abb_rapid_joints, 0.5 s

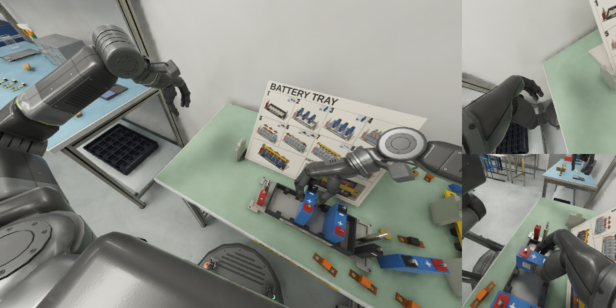R joints 98 53 -105 112 130 -58 -28, 325 -113 105, -48 4 -88, 16 99 -4, 21, tips 16 27 124, 22 63 125, 5 63 125, -10 43 56, -22 42 51. L joints 75 74 -51 118 71 -83 40, 455 340 216, 0 0 -100, -100 0 0, 36, tips 15 -21 124, 24 -72 125, 6 -72 126, -10 -40 66, -21 -39 59. Torso joints 264. Base. Head 20 48. Camera 97 27 526, 57 22 -79, 33 -94 -2
T_ROB_R: MoveAbsJ [98.0,52.6,-104.5,111.8,130.0,-58.2,-27.7], vmax, fine, tool0;
T_ROB_R: g_MoveTo 20.6;
T_ROB_R: Set_thumb [15.5,27.1,123.8];
T_ROB_R: Set_index [22.2,63.0,125.5];
T_ROB_R: Set_middle [5.1,62.5,125.4];
T_ROB_R: Set_ring [-9.9,43.4,56.0];
T_ROB_R: Set_little [-22.0,41.7,50.5];
T_ROB_L: MoveAbsJ [75.1,74.0,-50.7,118.1,71.2,-83.3,40.0], vmax, fine, tool0;
T_ROB_L: g_MoveTo 35.9;
T_ROB_L: Set_thumb [14.8,-21.1,124.2];
T_ROB_L: Set_index [23.8,-72.3,125.1];
T_ROB_L: Set_middle [6.0,-71.9,125.7];
T_ROB_L: Set_ring [-9.7,-39.9,65.9];
T_ROB_L: Set_little [-21.2,-38.8,59.2];
Set_torso [263.9];
Set_base [0.0,0.0,0.0];
Set_head [19.6,48.5];

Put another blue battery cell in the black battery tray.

T_ROB_R: MoveAbsJ [97.3,51.5,-103.5,109.6,131.3,-61.8,-31.7], vmax, fine, tool0;
T_ROB_R: g_MoveTo 5.6;
T_ROB_R: Set_thumb [18.6,64.0,107.9];
T_ROB_R: Set_index [20.3,42.4,117.4];
T_ROB_R: Set_middle [5.7,45.7,117.4];
T_ROB_R: Set_ring [-10.0,43.5,56.0];
T_ROB_R: Set_little [-21.3,40.9,50.9];
T_ROB_L: Set_thumb [14.9,-21.5,124.3];
T_ROB_L: Set_index [23.9,-71.8,125.9];
T_ROB_L: Set_middle [6.0,-72.0,125.7];
T_ROB_L: Set_ring [-9.8,-39.9,65.5];
T_ROB_L: Set_little [-20.6,-38.9,58.9];
